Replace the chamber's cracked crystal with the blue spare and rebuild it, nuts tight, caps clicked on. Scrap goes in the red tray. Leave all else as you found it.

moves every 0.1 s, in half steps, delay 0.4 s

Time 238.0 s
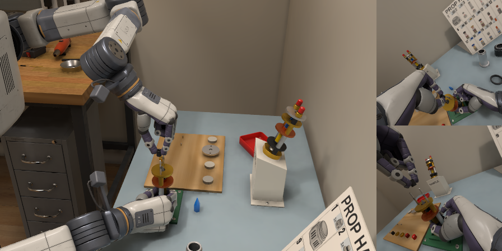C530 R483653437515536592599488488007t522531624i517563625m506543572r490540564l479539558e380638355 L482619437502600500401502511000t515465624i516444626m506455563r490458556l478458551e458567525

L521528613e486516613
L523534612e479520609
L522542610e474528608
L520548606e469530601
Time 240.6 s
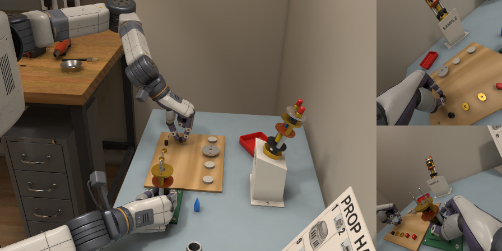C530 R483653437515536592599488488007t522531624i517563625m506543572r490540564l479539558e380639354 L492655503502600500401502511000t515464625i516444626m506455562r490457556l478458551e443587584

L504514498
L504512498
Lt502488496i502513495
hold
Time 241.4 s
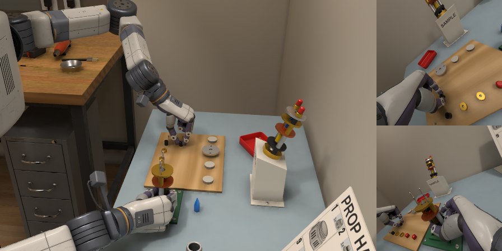C530 R483653437515536592599488488007t522531624i517563625m506543572r490540564l479539558e380639354 L493658503502600500401502511000t515464624i516444626m506455562r490457556l478458551e443589583

Lt500504500i500496499
Lt500509499i498487499m500500502r500501502l500501501
Lt501509500i499487498r500500504l501502505
Lt500504500i499493499m500501505r500501503l500501503
Li500501499m500502508r500502506l501502505
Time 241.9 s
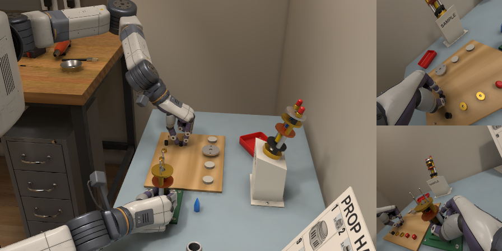C530 R483653437515536592599488488007t522531624i517563625m506543572r490540564l479539558e380639354 L492658503502600500401502511002t515466625i516443627m506455562r490457556l478458551e443589583

L504500500t500498500m500501505r500502505l501501504
L504494500r500500504l501501504
L503482501t500512500i500489500m500500502r500500502
L502470499t500519500i500481500m500500502r500500502l500500502e496478506
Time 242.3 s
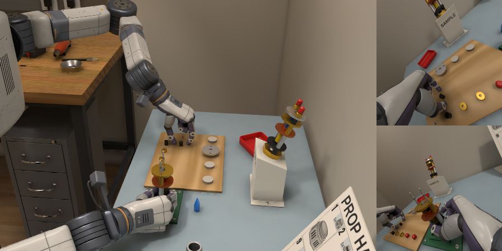C530 R483653437515536592599488488007t522531624i517563625m506543572r490540564l479539558e380639354 L492658503502600500401502511015t515474625i515431625m506456566r490458560l478459554e443589583

L502458495500502500500i500483500m500500502e496472506
L504448489500506500500m500500503e497468504
L502440477500512500500e501468497
L500428460500520500500e505464488
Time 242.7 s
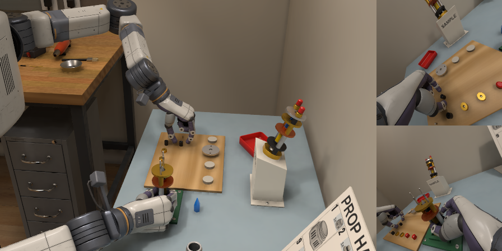C530 R483653437515536592599488488007t522531624i517563625m506543572r490540564l479539558e380638354 L492655503502600500401502511020t515477625i515428625m506457571r490459564l479461559e443587584

L494426440501528502500e513462478
L492428423501538502500e518460469
L492432410500546500500
L489444403500548500500
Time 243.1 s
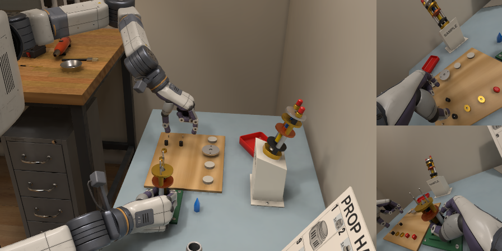C530 R483653437515536592599488488007t522531624i517563625m506543572r490540564l479539558e380638355 L492644500503600499401503517040t515491625i515415625m506457574r490459566l479461560e443580583

L489452398498550501500
L489458394499552503500
L489464391498554501500e530486431
L489472391500556500500e529488425
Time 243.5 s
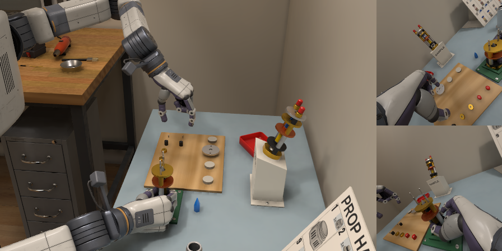C530 R483653437515536592599488488007t522531624i517563625m506543572r490540564l479539558e380638355 L490630485502600499409503542040t515492625i515415625m506457574r490459566l479461560e447573575

L489482394500554500500e527500426
L489490400500550500500e525508422
L491500412498544501500
L494510427498538501500
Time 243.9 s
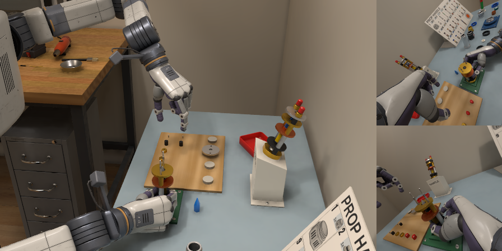C530 R483653437515536592599488488007t522531624i517563625m506543572r490540564l479539558e380638355 L487622466501600499427502568041t515492625i515415625m506457574r490459566l479461560e452571565

L495522446498528501500
L498530465500518500500
L503538483
L504542495500502500500
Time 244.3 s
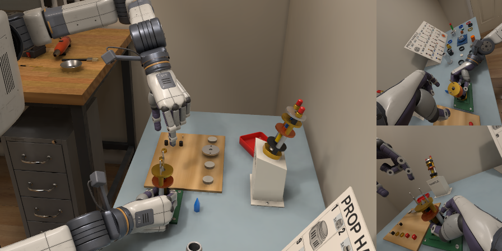C530 R483653437515536592599488488007t522531624i517563625m506543572r490540564l479539558e380638355 L484619445501600498458502591040t515491625i515415625m506457574r490459566l479461560e458573547

L504544500
L504542500
L504534500e501508497
L504522500
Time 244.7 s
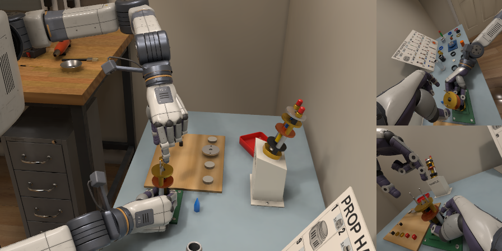C530 R483653437515536592599488488007t522531624i517563625m506543572r490540564l479539558e380638355 L483625438500600498468502595040t515491625i515415625m506457574r490459566l479461560e459578543

L504512498
L504508498
hold
L504504500
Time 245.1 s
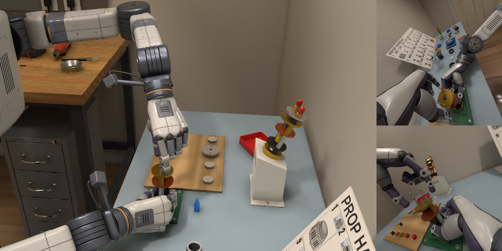C530 R483653437515536592599488488007t522531624i517563625m506543572r490540564l479539558e380639354 L483632439500600498468502595040t515491625i515415625m506457574r490459566l479461560e459580543

hold
hold
hold
L504508498
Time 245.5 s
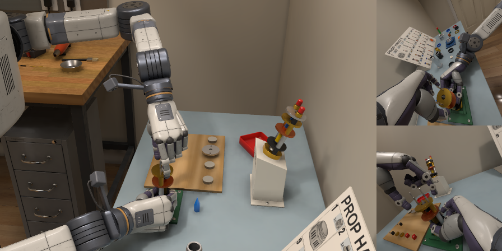C530 R483653437515536592599488488007t522531624i517563625m506543572r490540564l479539558e381639354 L483633439500600498468502595040t515491625i515415625m506457574r490459566l479461560e459581543

L504512500
L504518500
L504518500
L504516498
L504512498
hold
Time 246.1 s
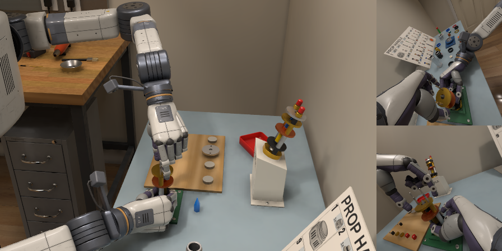C530 R483653437515536592599488488007t522531624i517563625m506543572r490540564l479539558e381639354 L483634439500600498468502595040t515491625i515415625m506457574r490459566l479461560e459582543

hold
Lt500495500i500505500
hold
Li500505500
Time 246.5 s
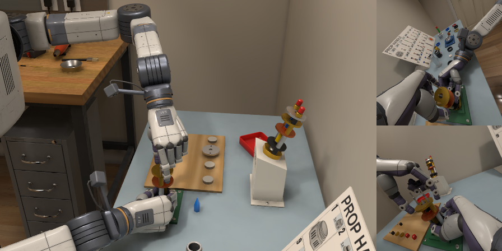C530 R483653437515536592599488488007t522531624i517563625m506543572r490540564l479539558e381639354 L483636439500600498468502595040t515491625i515415625m506457574r490459566l479461560e459583543

Lt500497500i500505500
Lt500497500i500505500
Lt500497500i500505500
Lt500496500i501500500
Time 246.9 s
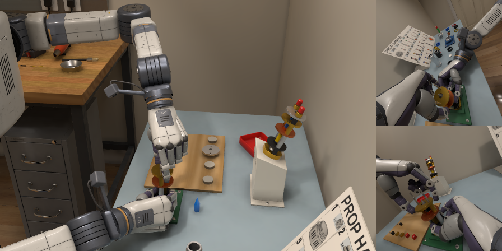C530 R483653437515536592599488488007t522531624i517563625m506543572r490540564l479539558e381639354 L483636439500600498468502595034t515487625i515420625m506457574r490459566l479461560e459583543

Lt500499500i500501500
Lt501495499i501506499m500500499r500500499l500500499
Lt501492499i501511499m500500497r500500497l501500497
Lt501489498i501513498
Lm500500497r500500497
Lt501488498i501512498m500500497r500500497l501500497
Lm500500497
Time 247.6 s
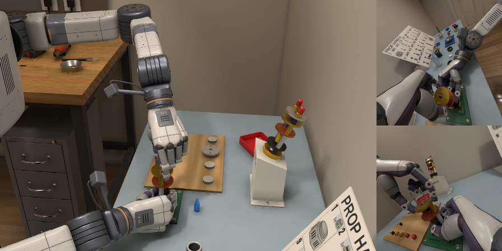C530 R483653437515536592599488488007t522531624i517563625m506543572r490540564l479539558e381639354 L483636439500600498468502595029t515484624i515423625m506457573r490459565l479461559e459583543

Lm500500497r500500497
Lm500500497r500500497l500500498
L504500500t501487499i502515498m500500497l500500498
L504494500t501486498m500500497r500499497l500500498
L504488500m500500497l500499498
L504482498m500499498
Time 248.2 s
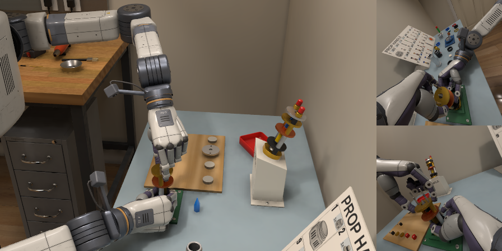C530 R483653437515536592599488488007t522531624i517563625m506543572r490540564l479539558e381639354 L483636439500600498468502595028t515484624i515424625m506457568r490460560l479461555e459583543

L504480498i501516497m500499498r499499499
L504480498m500499499l500499499
L504480500
L504480500i501515497r500498499
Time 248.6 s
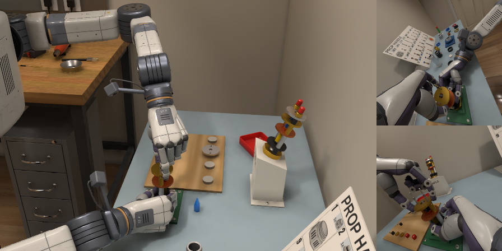C530 R483653437515536592599488488007t522531624i517563625m506543572r490540564l479539558e381639354 L483634439500600498468502595028t515483624i516424626m506456564r491459557l479460552e459582543

L504480500
L504480498
L504480498
L504480498
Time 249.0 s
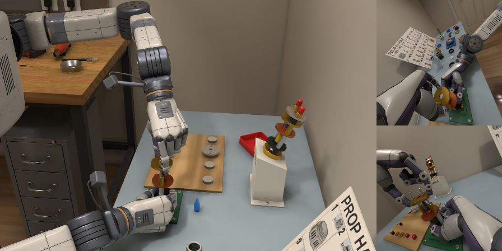C530 R483653437515536592599488488007t522531624i517563625m506543572r490540564l479539558e381639354 L483630439501600498468502595029t515483624i515424625m506455563r490458556l478459551e459580543

L504480500
L504480500e498482501
L505480502
L509480504500498500500
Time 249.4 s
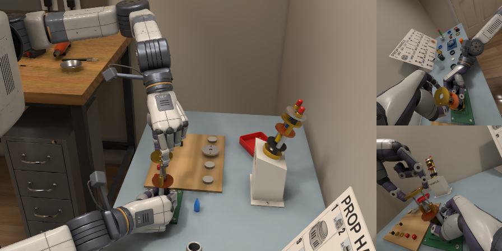C530 R483653437515536592599488488007t522531624i517563625m506543572r490540564l479539558e381639354 L483626438501600498468502595029t515484624i515424625m506455563r490457556l478459551e459578543

L516484514500492500500
L525486528500484500500
L538498544500476500500
L547510557500470500500
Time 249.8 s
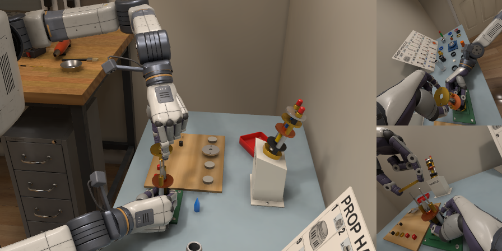C530 R483653437515536592599488488007t522531624i517563625m506543572r490540564l479539558e380638355 L483621439501600498468502595029t515484624i515424625m506455563r490457556l478459551e459575543

L559524571501464502500
L564534577501460502500e487498549
L568546580500458500500
L568556580500456500500
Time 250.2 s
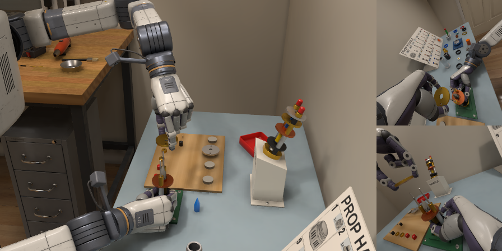C530 R483653437515536592599488488007t522531624i517563625m506543572r490540564l479539558e380638355 L488619445501600498457503590029t515484624i515424625m506455563r490457556l478459551e457574550

L563568576500460500500
L558578569500462500500
L547580557500470500500
L538582544501476502500e497532513
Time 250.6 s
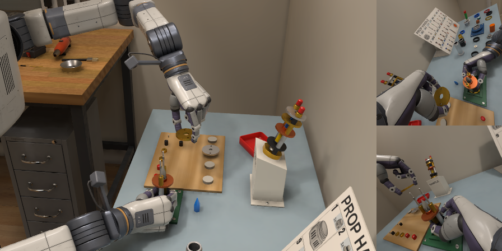C530 R483653437515536592599488488007t522531624i517563625m506543572r490540564l479539558e380638355 L500626461502600498434502575029t515484624i515424625m506455563r490457556l478459551e455575559

L525578528502484499500e500530504
L516568514502492499500e502528499
L509556504e503526496
L504544500t500485498l500499500
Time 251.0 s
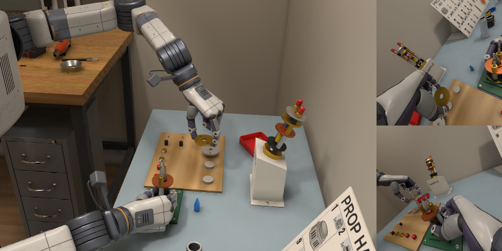C530 R483653437515536592599488488007t522531624i517563625m506543572r490540564l479539558e380638354 L509638473502600498419503559029t515484624i515424625m506455563r490457556l478459551e454581563

L504534498500500500500
L504522498
L504514498
L504508498
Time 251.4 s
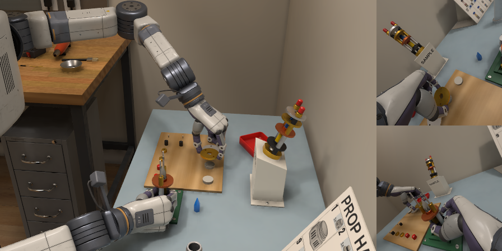C530 R483653437515536592599488488007t522531624i517563625m506543572r490540564l479539558e380638355 L512652477502600499415502552029t515484624i515424625m506455563r490457556l478459551e454586563

hold
hold
hold
hold
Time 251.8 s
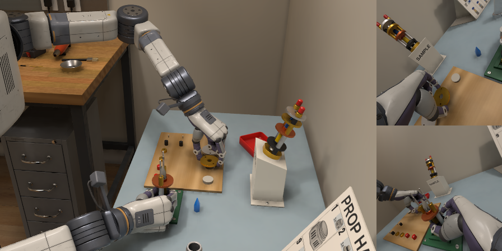C530 R483653437515536592599488488007t522531624i517563625m506543572r490540564l479539558e380638355 L512657477502600499415502553029t514484624i515424625m506455563r490457556l478458551e455589563

L504504498
L503508496
L503512496
L504510498
hold
L504504500
hold
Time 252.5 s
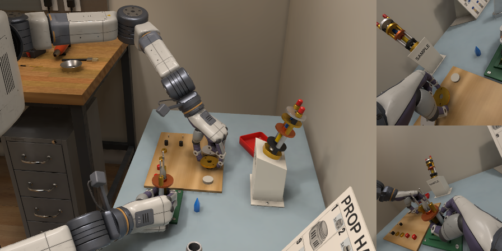C530 R483653437515536592599488488007t522531624i517563625m506543572r490540564l479539558e380638355 L512657477502600499415503552029t514484624i515424625m506455563r490457556l478458551e455590562

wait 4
L503506501
hold
hold
L504504498
hold
hold
L504506498t501492499i501507499
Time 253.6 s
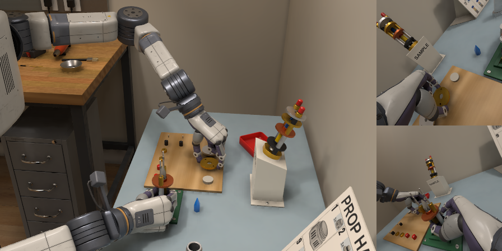C530 R483653437515536592599488488007t522531624i517563625m506543572r490540564l479539558e380638355 L512658477502600499415502552029t514484624i515425625m506455563r490457556l478458551e455590562

Lt501500500i500501500
Lt500502500i500498500
Lt500504500i500496500
Lt500508500i500491500m500501503r500501502l500501501
Lt500509500i500492500m500500506r500504504l501503503
Lt500509500i500495500m500500506r500501505l500501504
Lm500500506r500503505l500501503
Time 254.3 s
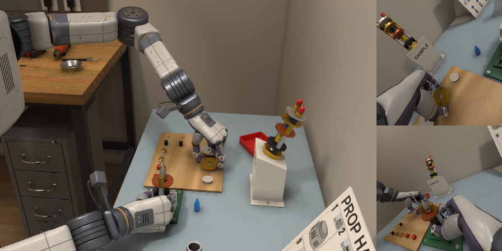C530 R483653437515536592599488488007t522531624i517563625m506543572r490540564l479539558e380638355 L512658477502600499415503553032t514486624i515422625m506455563r490457556l478458551e455590562

L504500500t501504500m500500505r500500506l501501506
L504494500t501502500m500501505
L504482500t500499500
L504470498t500497500r500500502
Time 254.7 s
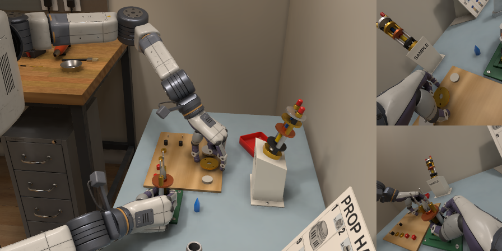C530 R483653437515536592599488488007t522531624i517563625m506543572r490540564l479539558e380638355 L512658477502600499415502552043t514494624i515415625m506456569r490459561l478460554e455590562

L504460498t500488500i501512500
L503456496t500488500i500512500e500470500
L499448494497500504500t500489500i500512500
L492436484494500505500t500491500i500505500
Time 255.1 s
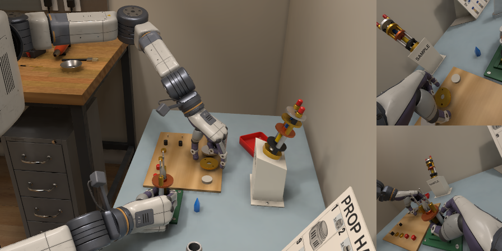C530 R483653437515536592599488488007t522531624i517563625m506543572r490540564l479539558e380638355 L512655477502600499415502552044t515495624i515415625m506457574r490460565l479461559e454589563

L482426473488500508500t500491500i500505500
L472420458483500511500t500501500i500503500
L460424444476500514500t501497499i501509499m500500499r500500498l500499499e500476496
L453432434473500518500t500499500i500501500m500499500r500500499l500499500e502480490
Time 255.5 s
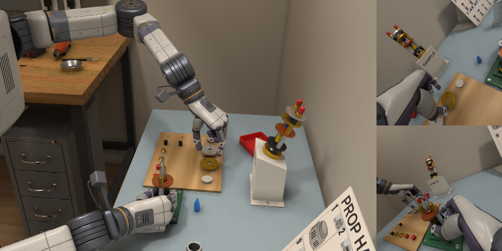C530 R483653437515536592599488488007t522531624i517563625m506543572r490540564l479539558e380638355 L511644475501600497415502552024t515482624i515427625m506457574r490460566l479461559e454583564

L448440428470502520500t500492499i500505499m500500499l500500499
L445448423468502521500t499497500i499498500m500500501r500500501l500500501
L448462423468502521500t500497499i500504499m499500500
L448474425470500520500t500501501i500498501m500500501l500500501
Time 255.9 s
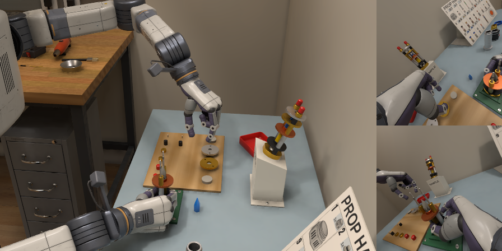C530 R483653437515536592599488488007t522531624i517563625m506543572r490540564l479539558e380638355 L503628465492598482415503552017t515478624i516434625m506457574r490460565l479461559e454578563

L454490436473500518500e507516483
L461502446476500514500t500501501
L473514460481500512500
L485526474488500508500
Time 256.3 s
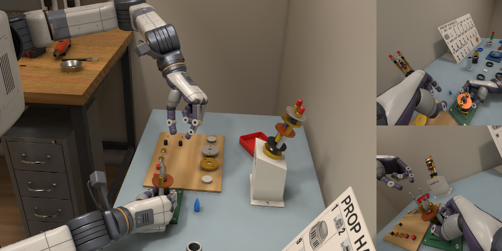C530 R483653437515536592599488488007t522531624i517563625m506543572r490540564l479539558e380638355 L491619449479590462415502552013t515474624i515434625m506457574r490460566l479461560e455580560

L495534487
L501544493
L504546498
L504548500
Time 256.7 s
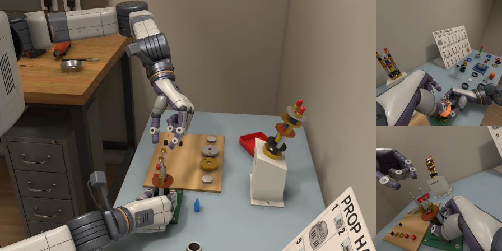C530 R483653437515536592599488488007t522531624i517563625m506543572r490540564l479539558e380638354 L484620440472582451414502552015t515475625i515432626m507457574r490460566l479461560e456584557

L504544500
L504542500
L504536498e499514498
L504526500e500504500
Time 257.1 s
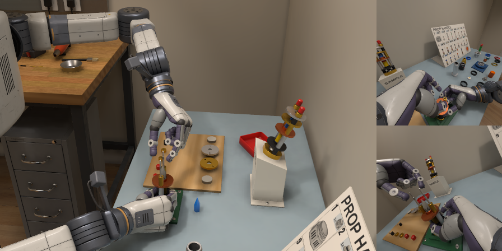C530 R483653437515536592599488488007t522531624i517563625m506543572r490540564l479539558e380638354 L483628439472582450415502552015t515475625i515432626m507457574r490460566l479461560e456589557

L504516500
L506508499
hold
L504504498
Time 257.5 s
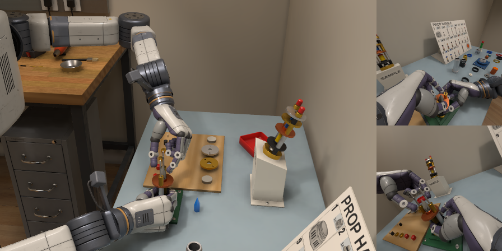C530 R483653437515536592599488488007t522531624i517563625m506543572r490540564l479539558e380638355 L483635439472582450415502552015t515475625i515432626m507457574r490460566l479461560e456592557

hold
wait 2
L504508500
L504512500
L506516499
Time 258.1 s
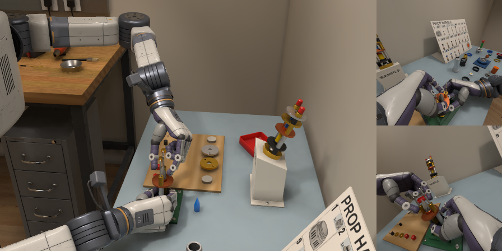C530 R483653437515536592599488488007t522531624i517563625m506543572r490540564l479539558e381638354 L483636439472582450415502552015t515475625i515432626m507457574r490460566l479461560e456592557

L506516499
L504514498
L504512498
L504508498498502501500
hold
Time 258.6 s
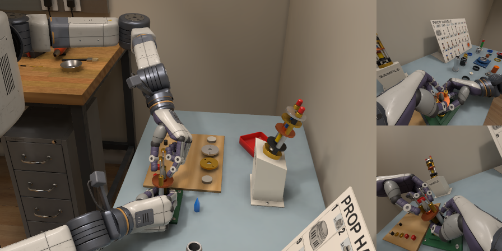C530 R483653437515536592599488488007t522531624i517563625m506543572r490540564l479539558e381639354 L483637439472582450415502552015t515475625i515432626m507457574r490460566l479461560e456594557

L504502500
Lt500494500i500506500
hold
Lt500494500i500507500
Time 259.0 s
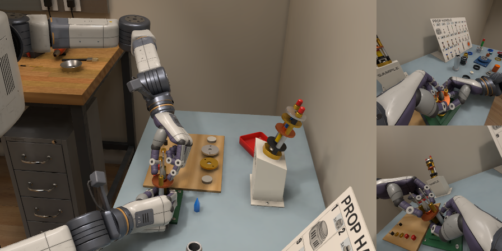C530 R483653437515536592599488488007t522531624i517563625m506543572r490540564l479539558e381639354 L483639439471582450415502552015t515475625i515432626m507457574r490460566l479461560e456595557

Lt500494500i500507500
Lt500495500i501507500
Lt500495500i501507500
Lt500496498i501506498m500500499
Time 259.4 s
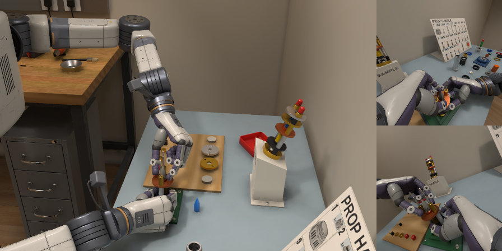C530 R483653437515536592599488488007t522531624i517563625m506543572r490540564l479539558e381639354 L483639439471582450415502553008t515470625i515437626m507457574r490460566l479461560e456595557

Lt501491497i502509496m500500497r500500498l500500498
Lt501487495i502512494r500500497l501500497
Li502511496m500500497
Lt502487496i502512496m500500497r500500497l501499497
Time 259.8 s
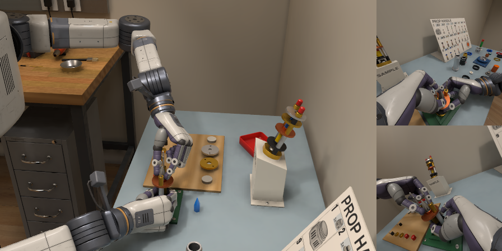C530 R483653437515536592599488488007t522531624i517563625m506543572r490540564l479539558e381639354 L483639439471582450415503553003t515467625i516441627m507457574r490460566l479461560e456595557

Lm500500497r500500497
Lt502489497m500500497l500500498
Li501512496m500500497r500500497l500500498
hold
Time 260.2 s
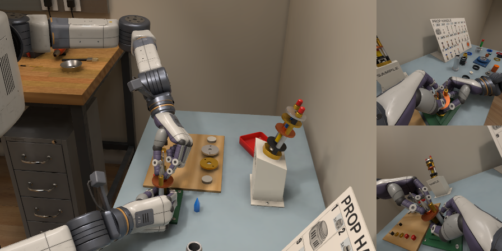C530 R483653437515536592599488488007t522531624i517563625m506543572r490540564l479539558e381639354 L483639439471582450415502553002t515466624i516442625m507457572r490460563l479461557e456595557

Lt503488497m500500497r500499497l500499498
L504502500
Lm500500497r500499498l500499498
hold
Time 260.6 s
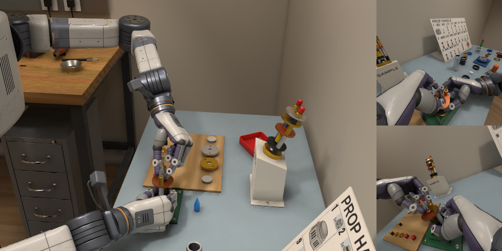C530 R483653437515536592599488488007t522531624i517563625m506543572r490540564l479539558e381639354 L483639439471582450415502553002t514466624i517442626m507456567r490460560l479460554e456595557

hold
L504496498t503488496m500499499r499499499l500499499
L504488498
L504474498
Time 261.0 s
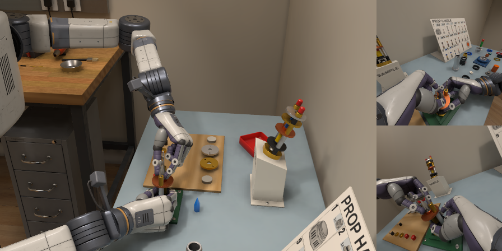C530 R483653437515536592599488488007t522531624i517563625m506543572r490540564l479539558e381639354 L483639439471582450415502553002t515466624i516442626m507456564r490459557l479459552e456595557

L504466500r500498499
L504460500
L504460500
L504458498
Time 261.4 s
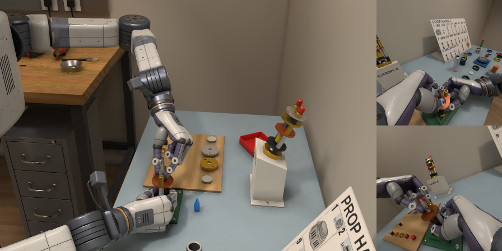C530 R483653437515536592599488488007t522531624i517563625m506543572r490540564l479539558e381639354 L483637439471582450415502553002t515466624i516442626m507455563r490458556l478458551e456593557

L504458498
L504458498e501468497
L506460499e499470503
L513460507500498500500
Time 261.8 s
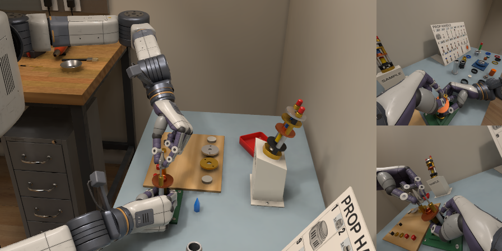C530 R483653437515536592599488488007t522531624i517563625m506543572r490540564l479539558e381639354 L483630439471582450415503553002t515466624i516442626m507455563r490457556l478458551e456590557

L522464518500496500500
L540470534500492500500
L555480546501488502500
L569488561501484502500
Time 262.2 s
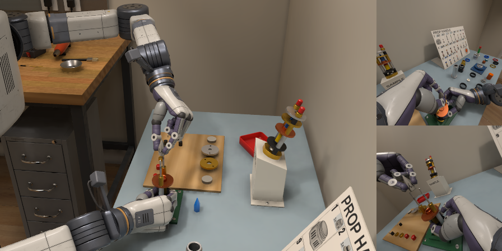C530 R483653437515536592599488488007t522531624i517563625m506543572r490540564l479539558e380638355 L484620439471582450415502552002t515466624i516442626m507455563r490457556l478458551e456584557

L578496570500484500500
L586506577500482500500e485506537
L587514579500480500500t504488497e484504535
L587520579500480500500
